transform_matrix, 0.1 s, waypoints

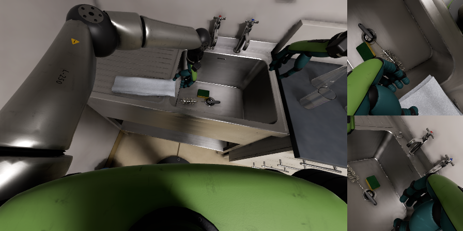R 445 -401 495, 0 1 -100, 96 29 0, 30, tips 15 25 124, 21 70 126, 4 70 126, -12 70 122, -27 72 109. L 535 -37 344, 9 71 -69, 9 69 72, 42, tips 15 -18 124, 21 -75 125, 4 -76 125, -12 -75 122, -27 -78 109. Camera 112 -1 813, 44 -1 -90, -2 -100 0
right matrix: -0.295 0.956 -0.001 0.445 0.956 0.295 0.005 -0.401 0.005 0.000 -1.000 0.495; gripper: 0.030; thumb: 0.015 0.025 0.124; index: 0.021 0.070 0.126; middle: 0.004 0.070 0.126; ring: -0.012 0.070 0.122; little: -0.027 0.072 0.109
left matrix: -0.992 0.093 0.090 0.535 0.129 0.688 0.714 -0.037 0.004 0.720 -0.694 0.344; gripper: 0.042; thumb: 0.015 -0.018 0.124; index: 0.021 -0.075 0.125; middle: 0.004 -0.076 0.125; ring: -0.012 -0.075 0.122; little: -0.027 -0.078 0.109

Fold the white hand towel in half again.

right matrix: -0.283 0.959 0.006 0.445 0.959 0.283 0.002 -0.400 0.000 0.006 -1.000 0.495; index: 0.021 0.069 0.126; middle: 0.004 0.070 0.125
left matrix: -0.992 0.092 0.090 0.535 0.129 0.663 0.738 -0.042 0.008 0.743 -0.669 0.336; thumb: 0.015 -0.020 0.124; index: 0.021 -0.076 0.125
